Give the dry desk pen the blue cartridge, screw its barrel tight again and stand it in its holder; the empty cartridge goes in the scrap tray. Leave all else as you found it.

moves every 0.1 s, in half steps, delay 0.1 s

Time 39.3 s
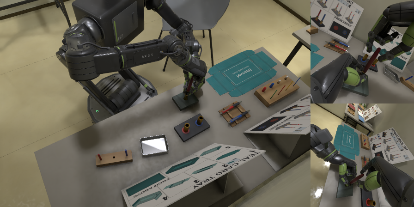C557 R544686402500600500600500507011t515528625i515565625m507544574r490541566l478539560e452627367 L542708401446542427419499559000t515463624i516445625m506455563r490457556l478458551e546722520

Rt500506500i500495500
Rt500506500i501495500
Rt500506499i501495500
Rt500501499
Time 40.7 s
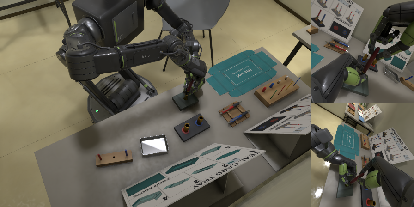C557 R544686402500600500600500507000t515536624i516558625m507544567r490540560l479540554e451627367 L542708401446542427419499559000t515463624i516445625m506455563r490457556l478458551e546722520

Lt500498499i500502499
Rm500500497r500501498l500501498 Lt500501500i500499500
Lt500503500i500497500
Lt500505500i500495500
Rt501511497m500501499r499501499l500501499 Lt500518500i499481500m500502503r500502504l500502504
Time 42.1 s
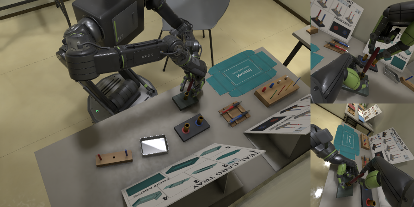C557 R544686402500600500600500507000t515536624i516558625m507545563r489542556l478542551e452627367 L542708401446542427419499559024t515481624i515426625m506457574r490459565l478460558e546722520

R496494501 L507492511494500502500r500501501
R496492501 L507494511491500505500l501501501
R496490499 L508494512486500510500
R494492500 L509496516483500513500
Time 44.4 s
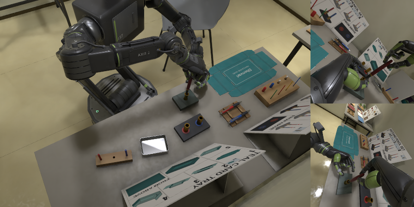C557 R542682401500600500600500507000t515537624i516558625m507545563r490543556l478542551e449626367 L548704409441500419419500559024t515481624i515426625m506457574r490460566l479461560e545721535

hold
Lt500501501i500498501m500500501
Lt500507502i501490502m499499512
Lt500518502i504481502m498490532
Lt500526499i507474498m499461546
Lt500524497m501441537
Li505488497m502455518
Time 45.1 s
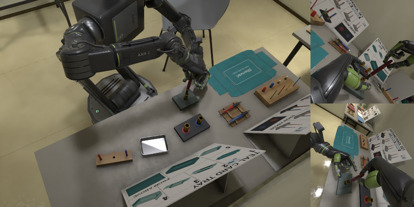C557 R542682401500600500600500507000t515537624i516558625m507545563r490543556l478542551e449626367 L548704409441500419419500559057t515498626i519406627m505446608r490460566l479461560e545721535

Lm501475502
Lm500489500
Lm500493500
L496498499t500489501i500515501m500512500
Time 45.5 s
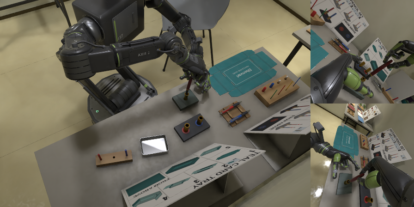C557 R542682401500600500600500507000t515537624i516558625m507545563r490543556l478542551e449626367 L548704409441500419419500559096t515512623i524394624m506398625r490460566l479461560e545721535

L495500495m500511499
R496498501501500498500 L492500492t500485501i500513500m500511500
L491500488t500488500i500511500m500512500
R496496501501500498500 L488502487t500487500i500512500m500512500
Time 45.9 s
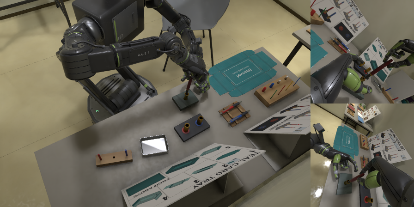C557 R542682401501600500600499507000t515537624i516558625m507545563r490543556l478542551e448626366 L547704408441500419419500559078t515500624i524409625m506406625r490460566l479461560e544723534

R496494501 L488502485t500487500i500512500m500512500
R496496499501500498500 L488500485t500488500i500512500m500512500
L488498485t500490500i500512500m500512500
R498500501501500498500 L490500486t500491500i500511500m500512500
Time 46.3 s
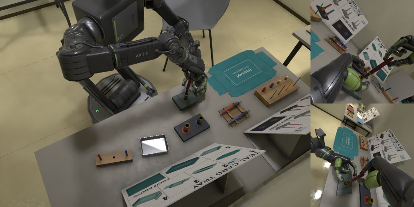C557 R541681401503600501600497507000t515537624i516558625m507545563r490543556l478542551e447626366 L545705405441500419419500559047t515485624i524424625m506422625r490460566l479461560e541725530

R498498501 L491502488t500491500i500506500m500505500
R498498501499500498500 L491500490t500492500i500504500m500505500
R496498501499500498500 L492498492t500496500
Rt502510497 L495498495i500502500m500502500
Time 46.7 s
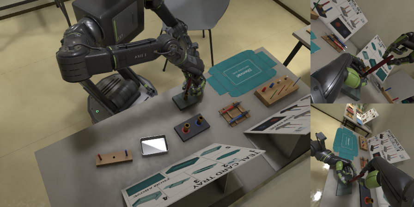C557 R541681400504600502600496507000t515537624i516558625m507545563r490543556l478542551e446627365 L543705402441500419419500559026t515474625i524434626m506432625r490460566l479461560e539727527

R498496501 Lt501495499i499503499m500504499r500499499l500499498
Lt500499500i500499500m500501500r500499500l500499500
R498498501499500498500 Li500499500
R498498501 Lr500500501l500500501
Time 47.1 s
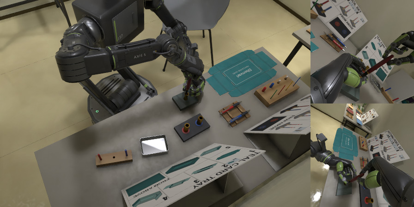C557 R541681400504600502600496507000t516536624i516558625m507545563r490543556l478542551e446627365 L543705401441500419419500559018t515470624i523437625m506436625r490459565l479461559e538728526

L498498501
Rt500511496i502489496
Rt499508497i501492497 L497500505
Rt499505499i501495499
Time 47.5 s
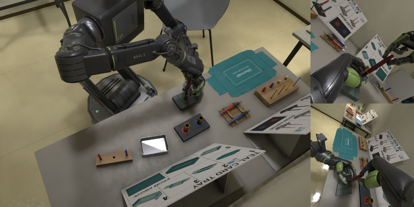C557 R541681400505600502600495507000t516536624i516558625m507545563r490543556l478542551e445627365 L543705401441500419419500559021t515471625i524435625m506436625r490459566l479461560e538728526

Rm500499502r500499502l501499502 L497498505
Rm500499503
Rr500499503l501499502
Rt501506498m500500502
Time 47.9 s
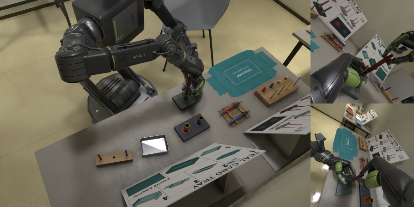C557 R541681400505600502600495507001t515536625i516559626m507544565r490542558l478541552e445627365 L542706402441500419419500559021t515471625i524435625m506436625r490459566l479461560e538728527

Lt500494500i500505500m500505500
Ri501494498
Li500505500m500505500
Lt500495500i500505500m500505500
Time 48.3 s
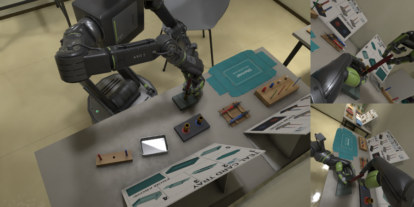C557 R541681400505600502600495507001t515536625i516559626m507544566r490542559l479541553e445627365 L542706402441500419419500559013t515467625i524439625m506439625r490459566l479461560e538728527

Rt501507498r500500499 Lt500495500i500505500m500505500
Ri501494498m500500499 Lt500499500i500506500m500503500
Lt500496498i499502499m500502498l500500499
Rt501508498i500493498 Lt501491497i499503498m500503498r500500497l500500498
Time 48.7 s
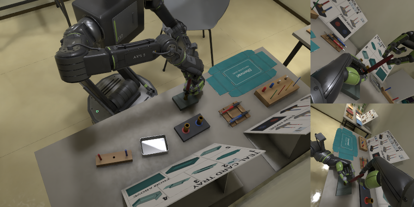C557 R541681400505600502600495507001t515536625i516558625m507544566r490542559l479541553e445627365 L542706402441500419419500559007t515465625i524443626m506443626r490459566l479461560e538728527

Rl500500499 Lt501487495i499504497m500504497l501500497
Ri501493498m500500499r500501499 Lt501488496r500500497
Lm500505498r500500497l501500497
Ri501492497r500501499 Lt501490497i499506498r500500497
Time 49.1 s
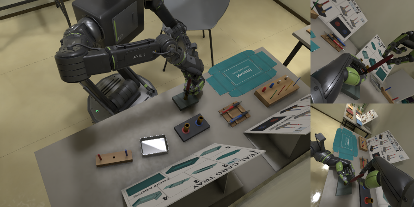C557 R541681400505600502600495507000t515536625i516558626m507544565r490542558l479541553e445627365 L542706402441500419419500559006t515463624i524443625m506442625r490460563l479460557e538728527

Rt501508497m500500499 Lr500500497l500500498
Rt501509497r500500499l500501499 Lr500500497l500500498
hold
Rr500500499 Lr500499497l500499498
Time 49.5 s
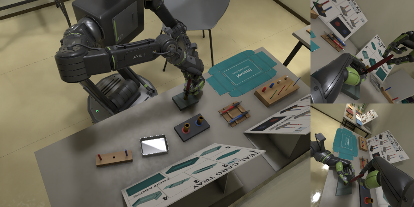C557 R541681400505600502600495507000t515536624i516558625m507545564r490543557l478541552e445627365 L542706402441500419419500559006t515463624i524443625m507443625r490460559l479460554e538728527

Rm500500499
hold
Lr499499499l500499499
hold
hold
Lr500499499l500499499
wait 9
Lt501492498i499504499m499504498
Lt500497499i500501499m500501499
Lt500501500i500499500m500499500
Lt500503500i500497500m500497500
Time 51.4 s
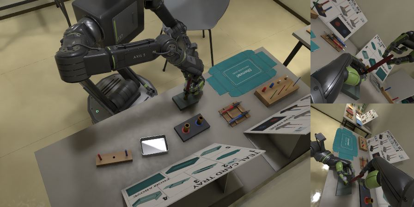C557 R541681400505600502600495507000t515536624i516558625m507545563r490543557l478542551e445627365 L542706402441500419419500559006t515464624i524443625m506442625r490458556l478458551e538728527

Lt500504500i500496500m500496500
hold
Li500498500m500497500r500502502l500501501
Lt500501500r500502506l501502505
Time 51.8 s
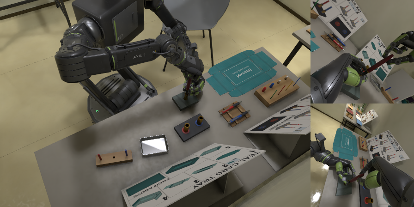C557 R541681400505600502600495507000t515536624i516558625m507545563r490543557l478542551e445627365 L542706402441500419419500559014t515468624i524439625m506438625r490458556l478458551e538728527

Lt500501500i499499500r500500505l500502503
L498498499r500500503l501502505
Lr500500502l500500503
L499498498r500500502
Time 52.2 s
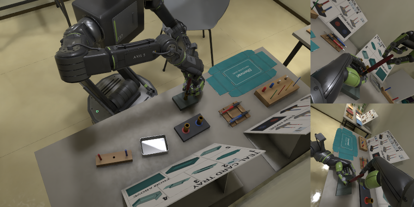C557 R541681400505600502600495507000t515536624i516558625m507545563r490543557l478542551e445627365 L542706401441500419419500559017t515469624i524438625m506437625r490459561l478460555e538728526

Lr500500502l500500502
Lr500500502
Lr500500502
Lt500495500i500504500m500505500r500501503l500501501
hold
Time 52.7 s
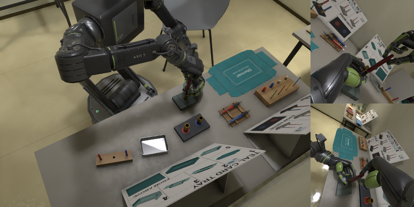C557 R541681400505600502600495507000t515536624i516558625m507545563r490543557l478542551e445627365 L542706401441500419419500559017t515469624i524437625m506437625r490459564l478461559e538728526

Lm500505500
Lt500496500i500504500m500505500
Lt500501500m500501500
Li500504501
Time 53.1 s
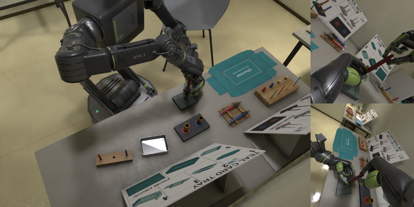C557 R541681400505600502600495507000t515536624i516558625m507545563r490543557l478542551e445627365 L542706401441500419419500559009t515465625i524441625m506442626r490460566l478461559e538728526

Lt500495499i500500499m500502499r500500499
Lt501490497i499501499m500505498r500499498l501499499
Lt501486496i499503498m499507498r500500497l501499497
Li499505498r500500497
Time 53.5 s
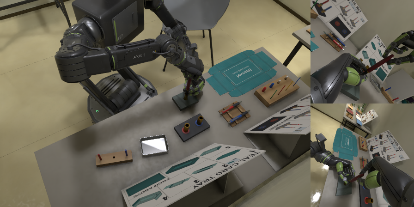C557 R541681400505600502600495507000t515536624i516558625m507545563r490543557l478542551e445627365 L542706401441500419419500559007t515465625i524442625m507443625r490460566l478461559e538728526

Lm499507497r500500497l501500497
Rt500505499i500495499m500500501 Lt501489497r500500497l500500498
Rm499500502r500500501l501499501 Lr500500497l500500498
Ri501495499m499500503r500499502l501499502
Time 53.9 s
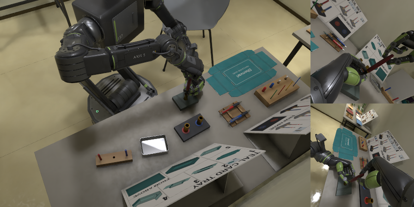C557 R541681400505600502600495507001t515536625i516558625m507545564r490543557l478542551e445627365 L542706401441500419419500559006t515464624i523443625m506443626r490460562l479460556e538728526

L499498502m500506497r500500497l500499498
hold
hold
Lt502486495m500507497r500499498l500499498
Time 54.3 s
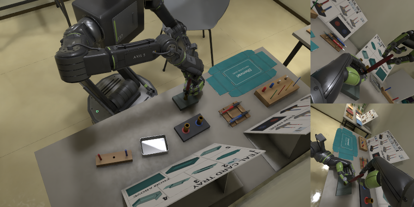C557 R541681400505600502600495507001t515536625i516558626m506544566r490542559l479541553e445627365 L542706401441500419419500559006t515464625i523443625m506443625r490460559l479460553e538728526

Lt502485495i499505499
hold
Li499506498m499508496r499499499
hold
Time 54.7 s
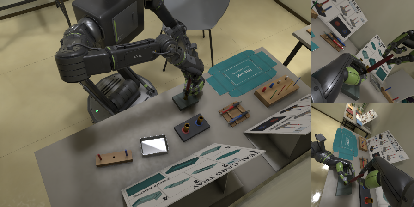C557 R541681400505600502600495507001t515536625i516558626m506544566r490542559l479541553e445627365 L542706401441500419419500559006t515464624i523443625m507443626r490459557l478459551e538728526

hold
Rt500503499i500497499 Lr500498499
Rt501500500i500499500
Rt500498500i500502500
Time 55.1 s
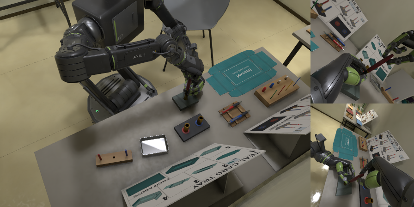C557 R541681400505600502600495507001t515535625i516559626m506544566r490542559l479541553e445627365 L542706401441500419419500559006t515464624i524443625m507443625r490458556l478459551e538728526

Rt500496500i500504500
Rt499494500i499506500m500500502r500500502l500500501
Ri499505500m500498504r500498503l500500503
Rt500498500i499502500m500499504r500498504
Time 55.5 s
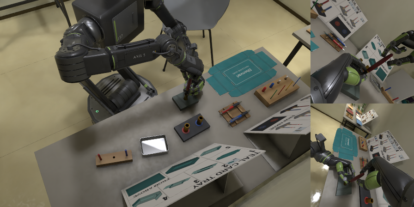C557 R541681400505600502600495507008t515530625i516563626m506544568r490541560l479541554e445627365 L542706401441500419419500559006t515464624i524443625m507443625r490457556l478459551e538728526

Rm500499504r500498503l500500503
R501498502r500500502
R501498502501500502500m500500502r500500502l500500502
R501498502499502504500m500500502
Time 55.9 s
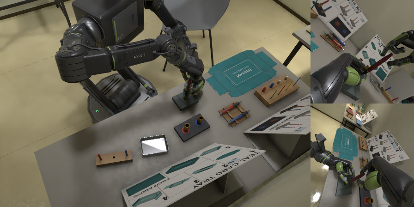C557 R541681400505600502600495507009t515529625i515565626m506543572r490539564l479541557e445627365 L542706401441500419419500559006t515464624i524443625m507443625r490457556l478459551e538728526

R503500503498502507500m500501502r500501502l500498502
R503500505497500505500
R501498504499500504500
R501496502 L498498501
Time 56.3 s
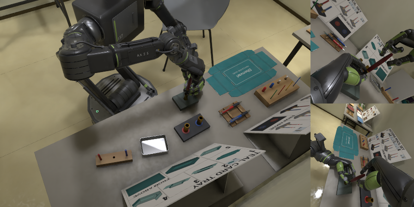C557 R542682401501600501600499506009t515529625i515565626m506544574r490540566l478539560e448626366 L542706401441500419419500559006t515464624i524443625m507443625r490457556l478459551e538728526

hold
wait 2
Rt500507500i501493500
hold
Rt500507499i501493499
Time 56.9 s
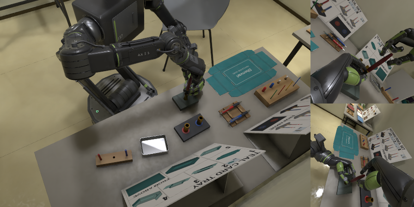C557 R542682401500600501600500506008t515531625i515563626m506544574r490540566l478539560e448626367 L542706401441500419419500559006t515464624i524443625m507443625r490457556l478459551e538728526

Rt500505499i501493499
Rt501505498i501494498
Rt501509497i502490497m500500497r500500497l501501498
Rt501510497
Rm500500497r500500497l501501497 Lt500486495
